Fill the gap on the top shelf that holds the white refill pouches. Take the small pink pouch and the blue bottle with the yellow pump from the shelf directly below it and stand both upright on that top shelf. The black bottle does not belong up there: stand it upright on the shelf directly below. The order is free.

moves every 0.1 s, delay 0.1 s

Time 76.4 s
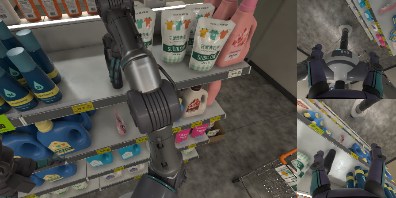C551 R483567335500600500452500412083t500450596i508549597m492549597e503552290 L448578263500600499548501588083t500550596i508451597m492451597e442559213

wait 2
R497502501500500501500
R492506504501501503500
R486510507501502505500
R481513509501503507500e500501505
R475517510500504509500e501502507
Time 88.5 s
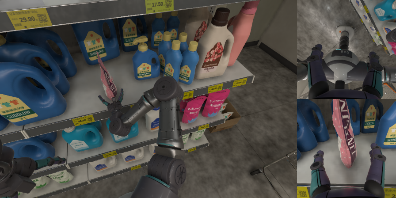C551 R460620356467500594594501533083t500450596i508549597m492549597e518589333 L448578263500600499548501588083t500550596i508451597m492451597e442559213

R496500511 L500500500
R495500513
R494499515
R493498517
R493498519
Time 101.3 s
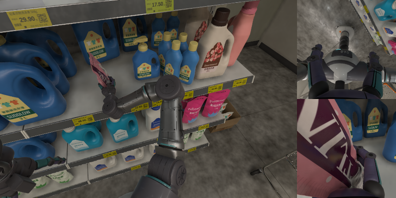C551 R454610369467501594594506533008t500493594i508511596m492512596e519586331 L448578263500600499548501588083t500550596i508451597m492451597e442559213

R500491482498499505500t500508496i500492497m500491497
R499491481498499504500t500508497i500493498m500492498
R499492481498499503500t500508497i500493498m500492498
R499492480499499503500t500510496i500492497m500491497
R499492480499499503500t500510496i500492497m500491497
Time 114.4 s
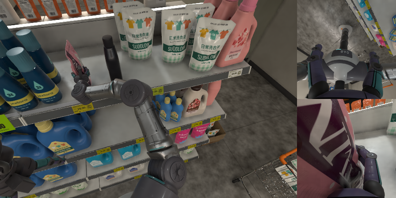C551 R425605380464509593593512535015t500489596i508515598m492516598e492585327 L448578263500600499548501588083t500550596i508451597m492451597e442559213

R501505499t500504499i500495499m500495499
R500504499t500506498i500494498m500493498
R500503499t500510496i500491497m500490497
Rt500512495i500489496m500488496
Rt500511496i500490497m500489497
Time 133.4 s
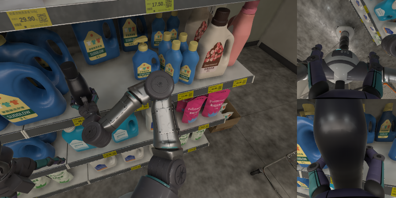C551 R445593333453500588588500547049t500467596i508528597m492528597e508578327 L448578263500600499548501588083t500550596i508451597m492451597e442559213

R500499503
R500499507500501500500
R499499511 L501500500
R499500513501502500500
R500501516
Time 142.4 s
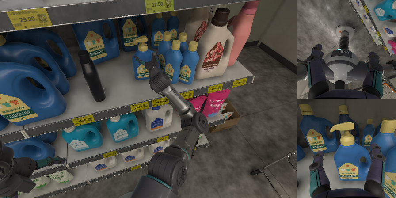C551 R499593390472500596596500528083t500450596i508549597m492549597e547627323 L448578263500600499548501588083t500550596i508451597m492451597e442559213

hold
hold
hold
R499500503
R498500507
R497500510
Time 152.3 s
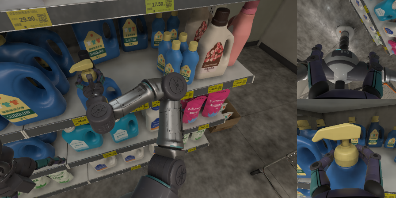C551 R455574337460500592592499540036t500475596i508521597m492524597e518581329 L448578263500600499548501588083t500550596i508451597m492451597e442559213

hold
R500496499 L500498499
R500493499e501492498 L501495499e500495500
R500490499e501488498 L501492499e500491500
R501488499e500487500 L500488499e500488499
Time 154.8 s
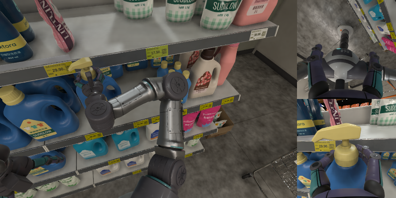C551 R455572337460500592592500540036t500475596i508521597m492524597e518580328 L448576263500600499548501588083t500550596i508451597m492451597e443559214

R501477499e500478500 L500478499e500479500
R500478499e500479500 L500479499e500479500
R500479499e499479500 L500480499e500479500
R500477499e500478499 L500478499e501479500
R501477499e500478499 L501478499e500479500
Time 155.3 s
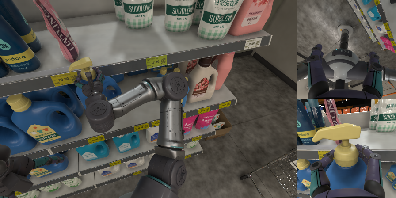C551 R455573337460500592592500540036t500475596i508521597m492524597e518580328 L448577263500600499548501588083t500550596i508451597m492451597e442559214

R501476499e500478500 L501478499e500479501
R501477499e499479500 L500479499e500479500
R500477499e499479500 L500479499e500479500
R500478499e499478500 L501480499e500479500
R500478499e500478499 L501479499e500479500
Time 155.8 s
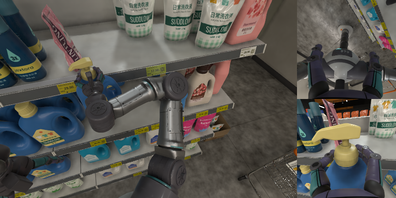C551 R455572337460500592592500540036t500475596i508521597m492524597e518580328 L448576263500600499548501588083t500550596i508451597m492451597e443559214

R501477499e500478499 L500478499e500479500
R501477499e500478500 L500479499e500479500
R501477499e499478500 L501478499e500479500
R500476498e499478500 L501477499e500479500
R500476498e499478499 L500478499e500479500
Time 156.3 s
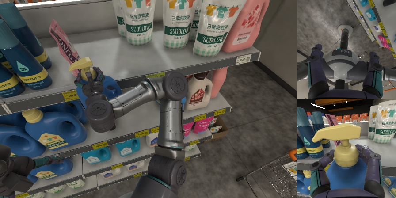C551 R455573337460500592592500540036t500475596i508521597m492524597e518580328 L448576263500600499548501588083t500550596i508451597m492451597e443559214

R500478499e500478499 L500480499e500479500
R501478499e500479500 L500479499e500479500
R501477499e500479500 L501478499e500479500
R500477499e500478500 L501478499e500479500
R500478499e500478500 L501480499e499479499
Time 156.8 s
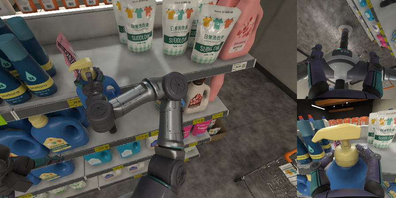C551 R455573337460500592592500540036t500475596i508521597m492524597e518580328 L448576263500600499548501588083t500550596i508451597m492451597e443559214

R501480499e500479500 L500483499e498479498
R501484499e500482501 L500486498e497481497
R500488499e499487500 L500488499e498486499
R500491499e499492500 L501492499e500492500
R501494499e500496500 L501495499e501497500
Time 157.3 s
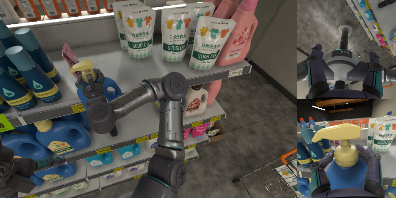C551 R455574337460500591591500540036t500475596i508521597m492524597e518581329 L448578263500600499547501588083t500550596i508451597m492451597e442559213

R501496499
hold
hold
R502497501
R504497504500501500500
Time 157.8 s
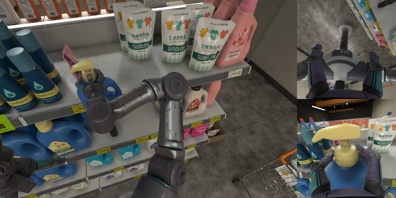C551 R455574337460500592592500540036t500475596i508521597m492524597e518581329 L448578263500600499548501588083t500550596i508451597m492451597e442559213

R506498507
R508499509501501499500
R508499511501501499500 L500500499
R508498512
R509497513500502500500
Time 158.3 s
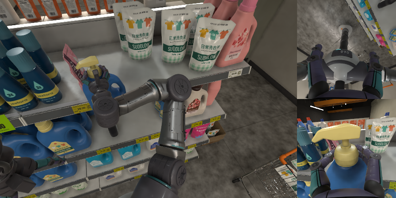C551 R458574343461500592592499539036t500475596i508521597m492524597e522584330 L448578263500600499548501588083t500550596i508451597m492451597e442559213

R509497514
R509497515501502499500
R509498517
R508499518500501499500
R507499518500502499500
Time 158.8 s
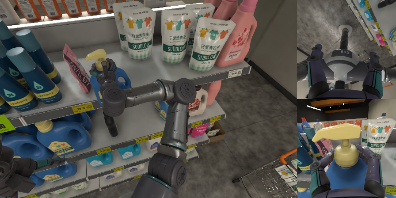C551 R463574352464500593593499536036t500475596i508521597m492524597e527590331 L448578263500600499548501588083t500550596i508451597m492451597e442559213

R505499518
R503499518
R502499518501501500500
R502499519501502499500
R501500521500502499500
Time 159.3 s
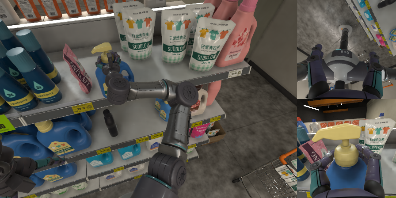C551 R465575361466500594594498534036t500475596i508521597m492523597e530594332 L448578263500600499548501588083t500550596i508451597m492451597e442559213

R500501522500502499500
R499501521
R498501520501501500500
R498501518501501500500
R498501516
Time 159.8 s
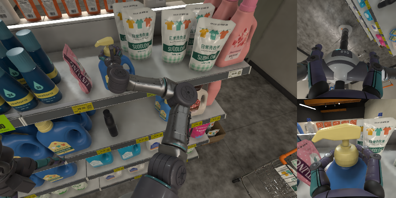C551 R464576374469500595595498531036t500475596i508521597m492524597e530596332 L448578263500600499548501588083t500550596i508451597m492451597e442559213

R497501515500501499500
R497502514
R496503512
R496505511
R497505509
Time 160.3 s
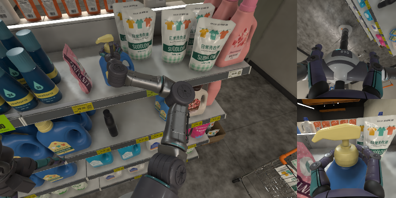C551 R463579383471500596596497529036t500475596i508521597m492524597e528595332 L448578263500600499548501588083t500550596i508451597m492451597e442559213

R498504508
R498503506
R499502504
R499501501
hold
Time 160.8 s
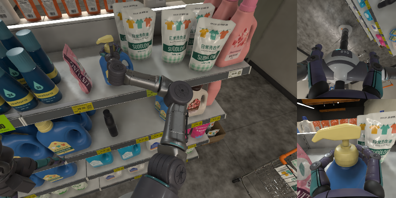C551 R461582387470500596595497530036t500475596i508521597m492524597e527595333 L448578263500600499548501588083t500550596i508451597m492451597e442559213

hold
hold
hold
hold
R501497498
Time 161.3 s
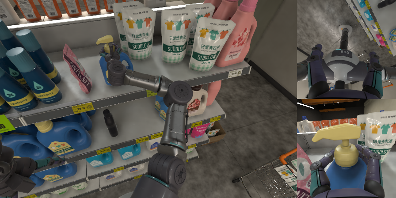C551 R461582387470500596595497530036t500475596i508521597m492523597e526595333 L448578263500600499548501588083t500550596i508451597m492451597e442559213

hold
R501498498
hold
Ri500469485
hold
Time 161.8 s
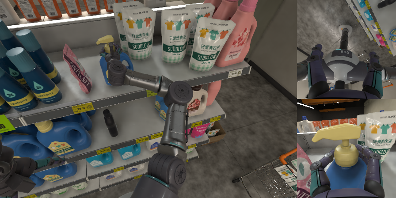C551 R461582387470500596595498530036t500475596i508521597m492524597e527595333 L448578263500600499548501588083t500550596i508451597m492451597e442559213

R500499498
R500500498
R500501498
R500502498
R500503498
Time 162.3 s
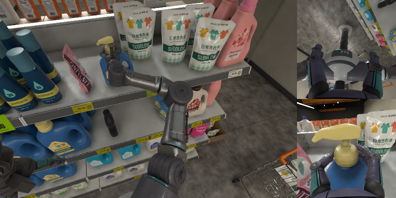C551 R461583387470500596595498530036t500475596i508521597m492523597e527596333 L448578263500600499548501588083t500550596i508451597m492451597e442559213

R500503498
R500503499
R500503499
R500502498
R501501498
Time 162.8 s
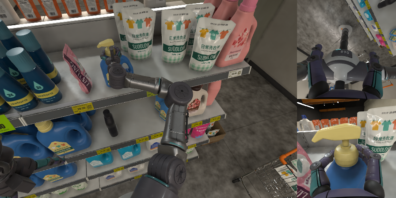C551 R461586387470500596595498530036t500475596i508521597m492523597e527597333 L448578263500600499548501588083t500550596i508451597m492451597e442559213

R501500498
hold
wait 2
R501501500500500500500t500521494i500483495m500482495
Rt500501500i500500501m500500501
Rt500499500i500501500m500501500
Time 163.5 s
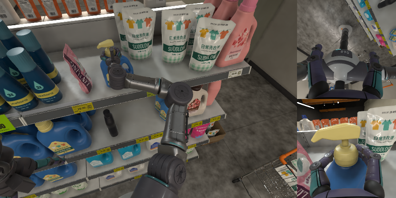C551 R461586387470500595595497530036t500474596i508521597m492523597e527597333 L448578263500600499548501588083t500550596i508451597m492451597e442559213

Rm500501500
Rt500501500i500501500m500501500
Rt500501500i500501500m500501500
Rt500498500i500505500m500505500
R501499499t500494500i500511500m500508500
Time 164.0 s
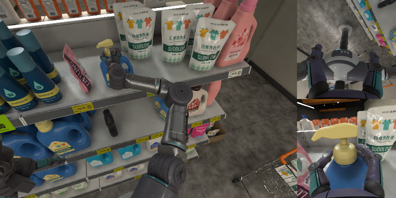C551 R461586387470500596595497530042t500470596i508523597m492525597e527597333 L448578263500600499548501588083t500550596i508451597m492451597e442559213

Rt500489500i500514500m500511500
Rt500488500i500514500m500512500
Rt500489500i500513499m500512499
Rt500490500i500512499m500512499
Rt500492500i500511499m500511499
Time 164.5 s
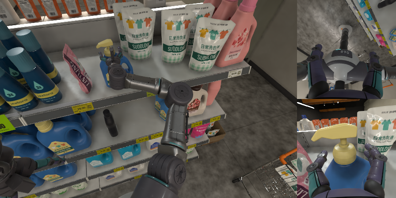C551 R461586387470500596595497530073t500456596i508540597m492540597e527597333 L448578263500600499548501588083t500550596i508451597m492451597e442559213

hold
Rt500498500m500504500
hold
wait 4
R500500501
hold
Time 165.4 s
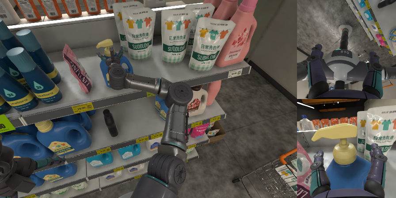C551 R461586387470500595595497530083t500450596i508549596m492550597e527597333 L448578263500600499548501588083t500550596i508451597m492451597e442559213

hold
hold
R501500495
R503500490
R505499486500500501500
R506499483
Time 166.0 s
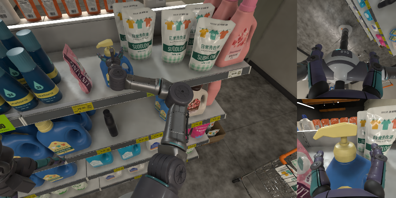C551 R462587385470500595595497530083t500450596i508549596m492550597e528598333 L448578263500600499548501588083t500550596i508451597m492451597e442559213

R506499480499500501500
R506498478499500501500
R507498476
R508498475500499501500
R507497473
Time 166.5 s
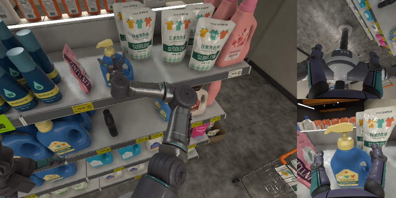C551 R465586374470500595595499530083t500450596i508549596m492550597e532600333 L448578263500600499548501588083t500550596i508451597m492451597e442559213

R505496472
R501495470500499500500
R497494469500498500500
R493494470500497500500
R491494471500497500500
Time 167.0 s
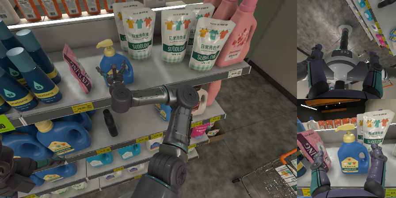C551 R466584359468500595595500532083t500450596i508549596m492550597e532599332 L448578263500600499548501588083t500550596i508451597m492451597e442559213

R491495473500497500500
R491495475500497500500
R489495478500497500500
R487495481500498500500
R487496484500498500500
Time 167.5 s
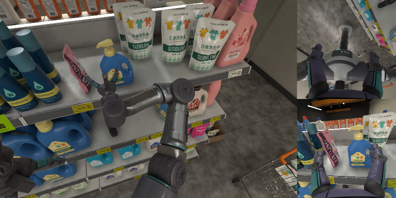C551 R461581345463500593593500537083t500450596i508549596m492550597e525589332 L448578263500600499548501588083t500550596i508451597m492451597e442559213

R488496485
R490497488500499500500
R492499491500499500500
R496499495
hold
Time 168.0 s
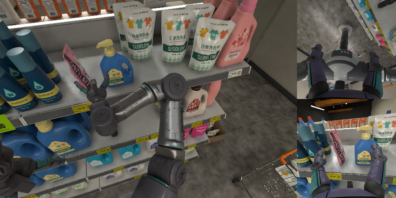C551 R455580338460500592592500540083t500450596i508549596m492550597e518582330 L448578263500600499548501588083t500550596i508451597m492451597e442559213

hold
R500500500
hold
hold
hold
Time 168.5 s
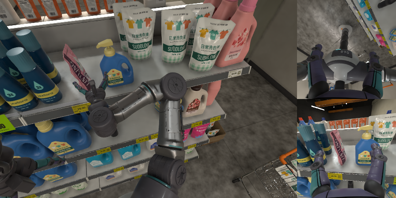C551 R455580338460500592592500540083t500450596i508549596m492550597e518582330 L448578263500600499548501588083t500550596i508451597m492451597e442559213

hold
hold
hold
hold
hold
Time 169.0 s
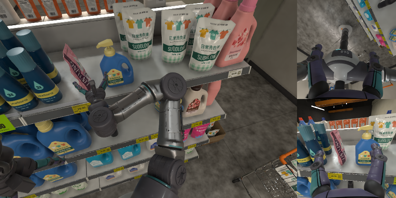C551 R455580338460500592592500540083t500450596i508549596m492550597e518582330 L448578263500600499548501588083t500550596i508451597m492451597e442559213

done
